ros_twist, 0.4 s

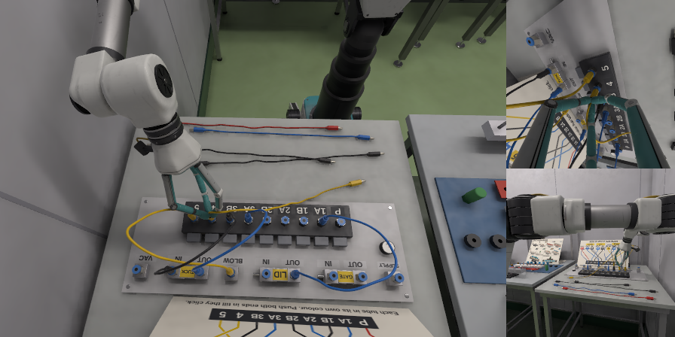R 593 -479 91, 40 20 -89, -61 79 -10, 1, tips 0 -5 200, 6 4 197, -6 6 200. Base. Camera 762 -381 654, -43 0 -90, 3 100 -1

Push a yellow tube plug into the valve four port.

twist: {linear: {x: 0.003, y: -0.001, z: 0.028}, angular: {x: 0.01, y: -0.02, z: 0.00}}
gripper: {position: 0.000}
thumb: {thumb_x: 0.000, thumb_y: 0.000, thumb_z: 0.000}
index: {index_x: 0.000, index_y: 0.000, index_z: 0.000}
middle: {middle_x: 0.000, middle_y: 0.000, middle_z: 0.000}
cmd_vel: {linear: {x: 0.000, y: 0.000}, angular: {z: 0.000}}
